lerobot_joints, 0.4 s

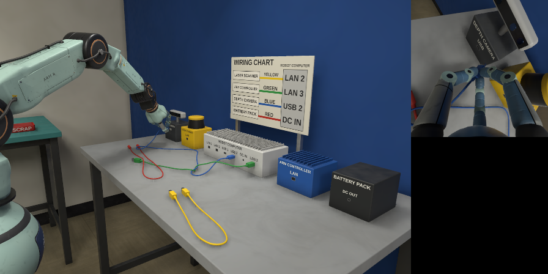R joints -35 55 61 -20 13 104, 668 471 86, 60 39 -70, 58 -81 5, 7, tips 0 -11 147, 8 5 145, -11 7 147. Torso joints 280. Base. Camera 21 -776 381, 56 79 -24, 82 -58 0
{"j1.pos": -34.9, "j2.pos": 54.8, "j3.pos": 61.3, "j4.pos": -20.4, "j5.pos": 12.5, "j6.pos": 104.3, "grip.pos": 5, "thumb_x.pos": 0.0, "thumb_y.pos": -11.5, "thumb_z.pos": 146.6, "index_x.pos": 7.9, "index_y.pos": 4.6, "index_z.pos": 145.2, "middle_x.pos": -11.2, "middle_y.pos": 7.4, "middle_z.pos": 146.9, "t1.pos": 280.0, "forward.pos": 0.0, "left.pos": 0.0, "turn_left.pos": 0.0}

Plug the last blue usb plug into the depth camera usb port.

{"j1.pos": -34.2, "j2.pos": 54.3, "j3.pos": 67.5, "j4.pos": -17.5, "j5.pos": -0.8, "j6.pos": 116.5, "grip.pos": 0, "thumb_x.pos": 0.0, "thumb_y.pos": -1.5, "thumb_z.pos": 142.0, "index_x.pos": 7.1, "index_y.pos": 4.1, "index_z.pos": 145.1, "middle_x.pos": -2.9, "middle_y.pos": -3.2, "middle_z.pos": 141.3, "t1.pos": 280.0, "forward.pos": 0.0, "left.pos": 0.2, "turn_left.pos": 0.0}
